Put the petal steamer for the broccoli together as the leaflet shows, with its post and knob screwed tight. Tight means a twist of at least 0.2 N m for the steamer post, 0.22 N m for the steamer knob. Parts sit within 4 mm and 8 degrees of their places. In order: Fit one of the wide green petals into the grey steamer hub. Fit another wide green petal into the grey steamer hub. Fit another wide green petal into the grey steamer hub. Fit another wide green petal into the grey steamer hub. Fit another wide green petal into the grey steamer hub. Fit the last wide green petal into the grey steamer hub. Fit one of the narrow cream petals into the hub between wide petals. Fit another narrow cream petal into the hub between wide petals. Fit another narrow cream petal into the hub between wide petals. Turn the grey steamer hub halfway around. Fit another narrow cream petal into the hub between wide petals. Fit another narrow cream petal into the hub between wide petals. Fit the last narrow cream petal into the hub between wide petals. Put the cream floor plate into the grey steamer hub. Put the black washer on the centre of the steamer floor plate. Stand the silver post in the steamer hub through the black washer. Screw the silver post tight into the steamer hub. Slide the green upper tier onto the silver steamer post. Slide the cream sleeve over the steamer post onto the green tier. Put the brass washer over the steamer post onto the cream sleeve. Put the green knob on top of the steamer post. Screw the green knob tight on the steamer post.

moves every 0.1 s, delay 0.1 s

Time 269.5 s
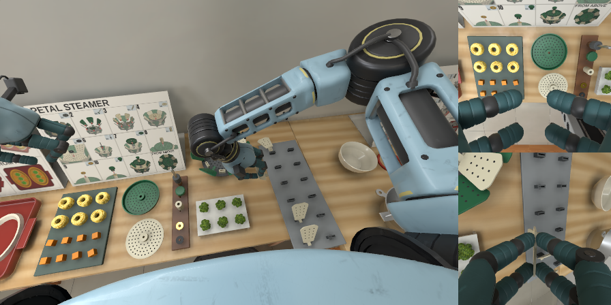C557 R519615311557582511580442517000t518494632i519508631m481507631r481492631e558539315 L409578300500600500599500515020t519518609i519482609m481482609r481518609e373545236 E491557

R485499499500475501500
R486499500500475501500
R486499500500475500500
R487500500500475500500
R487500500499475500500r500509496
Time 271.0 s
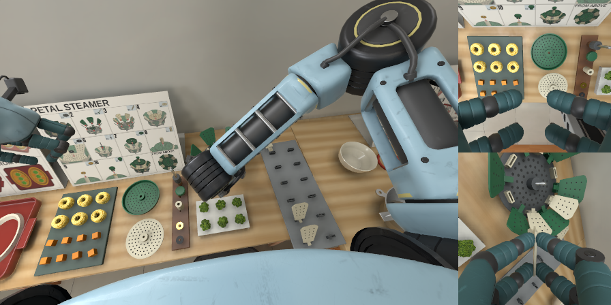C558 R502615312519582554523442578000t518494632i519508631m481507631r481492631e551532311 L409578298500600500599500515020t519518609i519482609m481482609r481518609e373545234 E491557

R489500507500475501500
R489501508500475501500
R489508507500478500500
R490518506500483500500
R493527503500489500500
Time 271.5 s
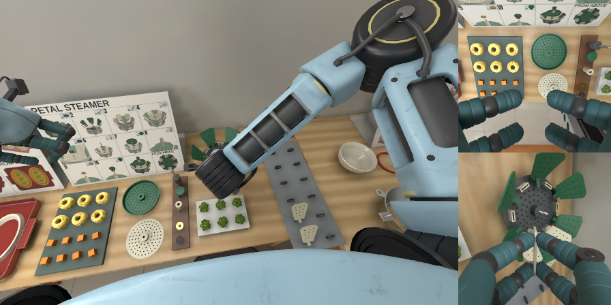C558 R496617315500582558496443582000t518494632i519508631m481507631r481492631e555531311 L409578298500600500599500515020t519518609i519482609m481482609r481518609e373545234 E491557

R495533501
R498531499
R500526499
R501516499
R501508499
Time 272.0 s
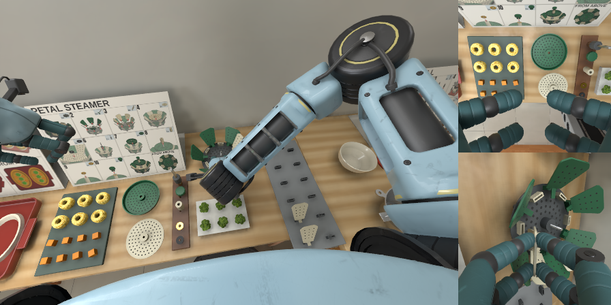C558 R494629316496582557490443581000t518494632i519508631m481507631r481493631e552538312 L409578298500600500599500515020t519518609i519482609m481482609r481518609e373545234 E491557

hold
hold
hold
R502501499
R502503499
R502505499
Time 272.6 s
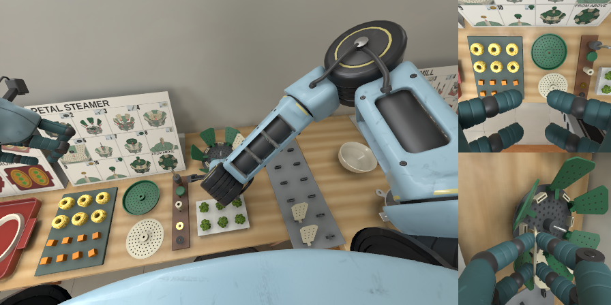C558 R494630316495582557490443581000t518494632i519508631m481507631r481493631e551539312 L409578298500600500599500515020t519518609i519482609m481482609r481518609e373545234 E491557

R501505498
R501504498
hold
hold
hold
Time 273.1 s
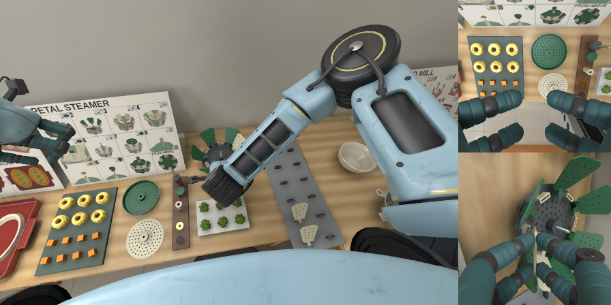C558 R494632316495582557490443581000t518494632i519508631m481507631r481493631e551541312 L409578298500600500599500515020t519518609i519482609m481482609r481518609e373545234 E491557

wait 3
R501500499
R501501499
R501502499
R501502499
R501502499
R501502499
R501503500
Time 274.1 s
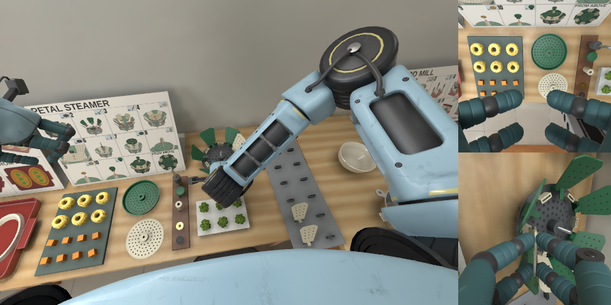C558 R494633316495582557490443581000t518494632i519508631m481507631r481493631e551541312 L409578298500600500599500515020t519518609i519482609m481482609r481518609e373545234 E491557

hold
hold
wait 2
R501500499
R501501499
hold
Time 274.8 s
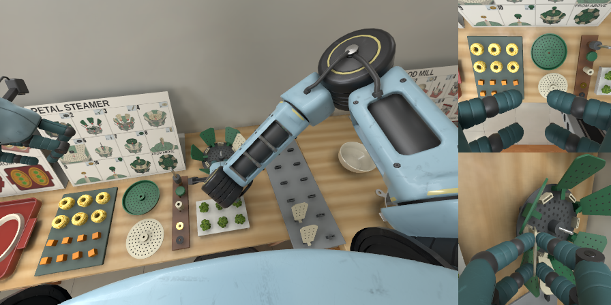C558 R494634316495582557490443581000t518494632i519508631m481507631r481493631e550542313 L409578298500600500599500515020t519518609i519482609m481482609r481518609e373545234 E491557

Rt500504498i500492497m500494497r500507496
R501499499t500501499i500497499m500498499r500502499
R501498500t500499500i500501500m500501500r500499500
R501496499t500497500i500503500m500503500r500497500
R501495498t500499500i500501500m500501500r500499500
R501495497t500498500i500503500m500503500r500497500
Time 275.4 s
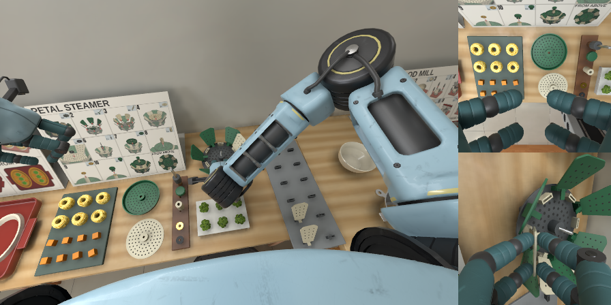C558 R494633316495582557490443581002t518492632i519510632m481509631r481491631e550542312 L409578298500600500599500515020t519518609i519482609m481482609r481518609e373545234 E491557

R501495497t500493500i500505500m500505500r500495500
Ri500504500r500495501
Rt500495499r500497500
Ri500501499
hold
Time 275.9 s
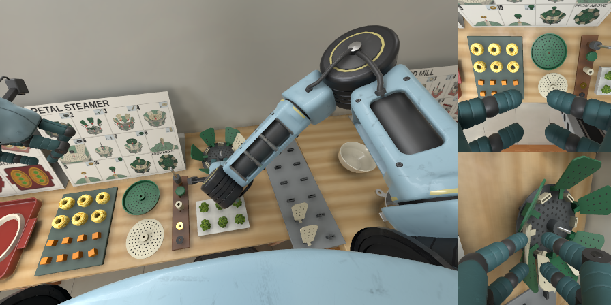C558 R494632316496582557490443581013t518485631i519514632m481514631r481486631e551541312 L409578298500600500599500515020t519518609i519482609m481482609r481518609e373545234 E491557

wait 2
R501497498t500501500
R502495497
R502492496
R502490494
R502487493
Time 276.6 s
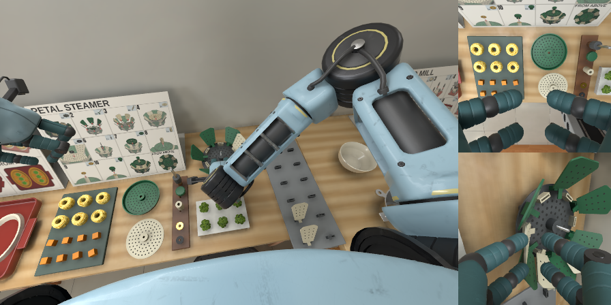C558 R494630315495582557490443581013t518486631i519515631m481514631r481486631e551540312 L409578298500600500599500515020t519518609i519482609m481482609r481518609e373545234 E491557

R502486494
R503488501497500499500
R503492509493499497500t500493500i500506500m500507499r500494500
R505495520488498495500t500491500i500508500m500509499r500492500
R505497528484497494500m500508500
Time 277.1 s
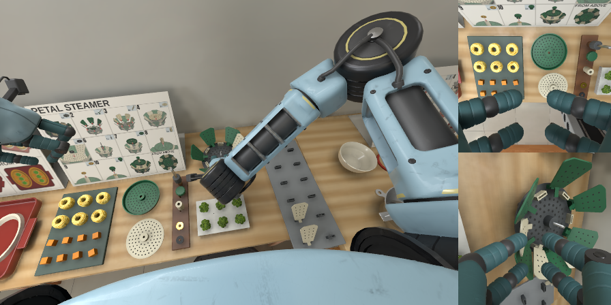C558 R495626315497584554488446584018t518483631i519517631m481516631r481484631e553537312 L409578298500600500599500515020t519518609i519482609m481482609r481518609e373545234 E491557

R505498534481497494500
R504499536480497493500
R503500538479497493500r500499500
R502500539479497493500
R501499539480497493500
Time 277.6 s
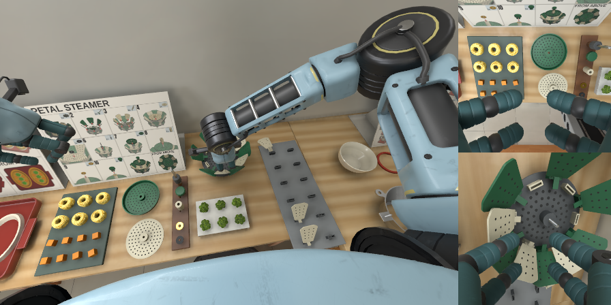C558 R496626330505596526480475595029t518477631i519522631m481523631r481478631e561536312 L409578298500600500599500515020t519518609i519482609m481482609r481518609e373545234 E491557

R501500536481496493500
R502508529484496494500
R502519520488497495500
R502532511493498497500
R502540504
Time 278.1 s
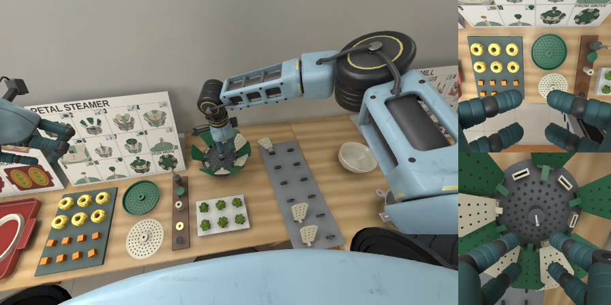C558 R497631341513599505475499597029t518477631i519522631m481523631r481478631e555545313 L409578298500600500599500515020t519518609i519482609m481482609r481518609e373545234 E491557

R501538501
R500532500e489517499
R500520500
hold
hold
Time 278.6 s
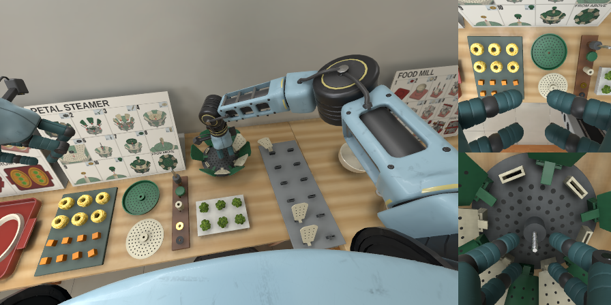C558 R497643342513599504474500597029t518477631i519522631m481523631r481478631e551551313 L409578298500600500599500515020t519518609i519482609m481482609r481518609e373545234 E491557

hold
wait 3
R502504499
R503509500
R502511500
R501510501
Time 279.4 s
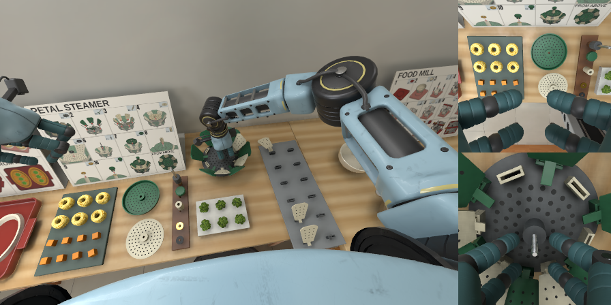C558 R497645342513599504474499597029t518477631i519522631m481523631r481478631e551553313 L409578298500600500599500515020t519518609i519482609m481482609r481518609e373545234 E491557

R501507500
hold
hold
hold
Rt500504500i500496500m500495500r500505500
hold
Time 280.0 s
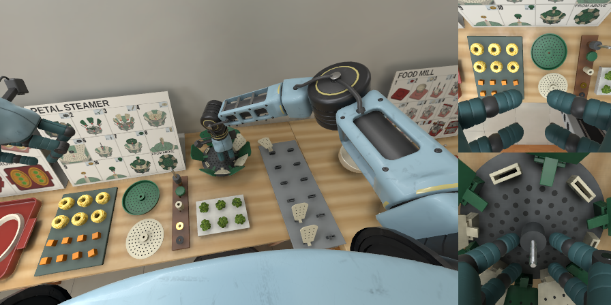C558 R497647342513599504474499597029t518477631i519522631m481523631r481478631e551554313 L409578298500600500599500515020t519518609i519482609m481482609r481518609e373545234 E491557

Rt500504500i500496500m500495500
Rt500499500i500496500m500495500r500505500
Ri500501500m500495500r500505500
Ri500501500m500495500
Ri500501500m500495500r500505500
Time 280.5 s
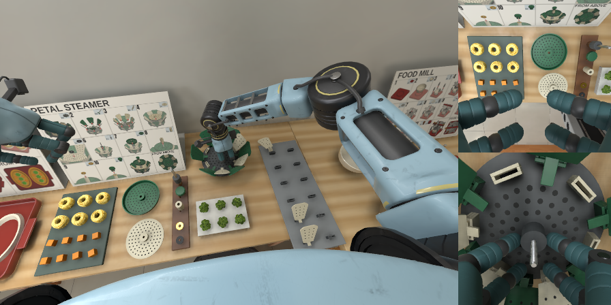C558 R497647342513599504474499597025t518478631i519519631m481515631r481485631e551554313 L409578298500600500599500515020t519518609i519482609m481482609r481518609e373545234 E491557

Rm500495500r500505500
Rm500495500r500505500
Rm500495500r500505500
Rm500495500r500505500
Rm500495500r500505500
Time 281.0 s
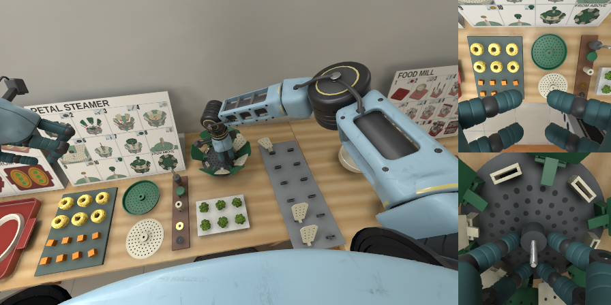C558 R497647342513599504474499597026t518478631i519520631m481509631r481491631e551554313 L409578298500600500599500515020t519518609i519482609m481482609r481518609e373545234 E491557

Rt500503499i500495499m500496498r500503498
Rt500507498i500489497m500490495r500509495
Rt500504500i500495500m500497499r500503499
Rt500501500i500497499m500495498r500504499
Rt500505499i500491497m500490496r500510496
Rt500509497i500484494m500483492r500516492
Rt500510496m500483491
Ri500484494r500517492
R501499499t500510497
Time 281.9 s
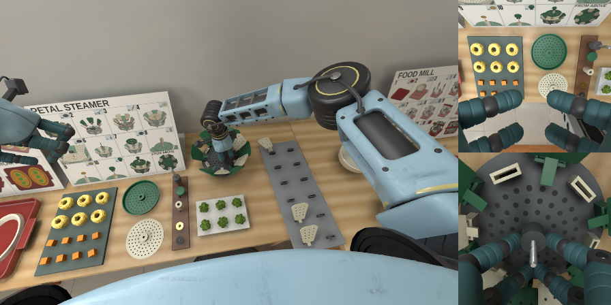C558 R497647342513599504474499597021t518481630i519517631m481505631r481494631e551554313 L409578298500600500599500515020t519518609i519482609m481482609r481518609e373545234 E491557

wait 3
R501499499500503500500
R501499499500506500500
R501499499500510500500
R501498498500514500500
R501498497500518500500
R500498495500522500500
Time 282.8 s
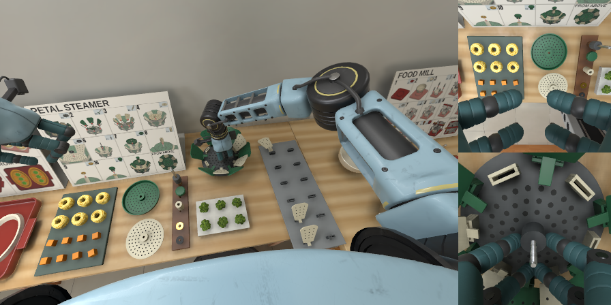C558 R497647342514599503483499599021t518481630i519517631m481505631r481494631e550554312 L409578298500600500599500515020t519518609i519482609m481482609r481518609e373545234 E491557

R500498495500524500500
R500498495500525501500
R501498495500525501500
R501498495500525500500
R501498495500525500500
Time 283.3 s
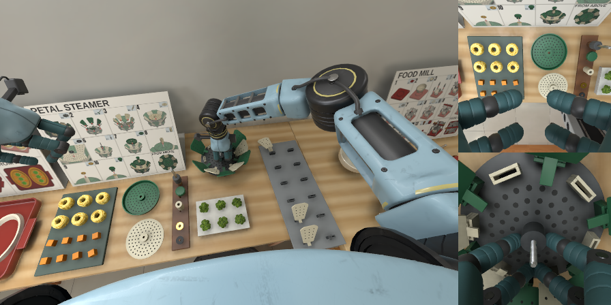C558 R497647340514599499516499599021t518481631i519517631m481505631r481494631e550555312 L409578298500600500599500515020t519518609i519482609m481482609r481518609e373545234 E491557

R500499495500525500500
R500499495500525500500
R499499495500525500500
R499498495500525500500
R498498496500525500500
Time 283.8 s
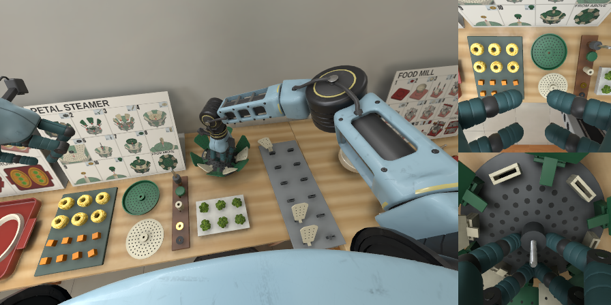C558 R496647338513599493553499585021t518481631i519517631m481505631r481494631e550556312 L409578298500600500599500515020t519518609i519482609m481482609r481518609e373545234 E491557

R498498496500525501500
R498498496500525501500
R498499497500525500500
R498499496500525500500e498498500
R498499497500525500500
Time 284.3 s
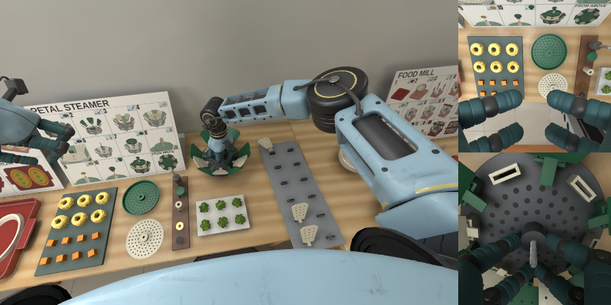C558 R495647337509599489579499561021t518481631i519517631m481505631r481494631e550556312 L409578298500600500599500515020t519518609i519482609m481482609r481518609e373545234 E491557

R498499497501525500500
R498498497501525500500
R498498498500525500500
R497498498500525500500
R497499498500525500500
